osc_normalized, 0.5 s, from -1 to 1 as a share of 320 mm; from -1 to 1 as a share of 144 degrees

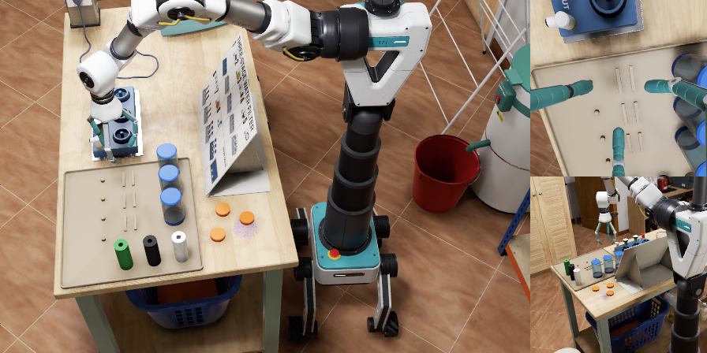R 83 -727 1002, 0 0 -100, 54 84 0, 70, tips 0 -42 200, 36 21 200, -36 20 200. Base. Camera 1321 -378 2414, -62 4 -78, 5 100 1

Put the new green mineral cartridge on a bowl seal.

[0.445, 0.047, 0.029, 0.000, 0.000, 0.048, 0.20, 0.000, 0.000, 0.000, 0.000, 0.000, 0.000, 0.000, 0.000, 0.000, 0.000, 0.000, 0.000]
